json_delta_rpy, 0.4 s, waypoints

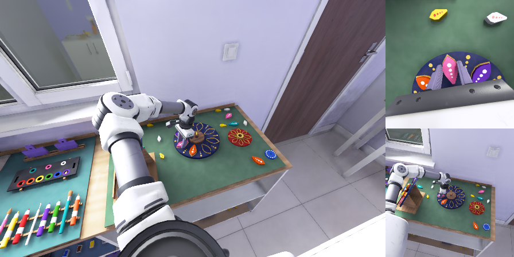R 768 -131 797, -6 24 -97, 97 25 0, 35. Base. Camera 247 -25 1439, 67 -22 -71, -31 -95 0

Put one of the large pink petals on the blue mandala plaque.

{"arm": {"position": {"x": 0.2, "y": 0.0, "z": -1.7}, "grip": 0.45}, "base": {"forward": -0.1, "left": 0.0, "turn_left": 0.0}}
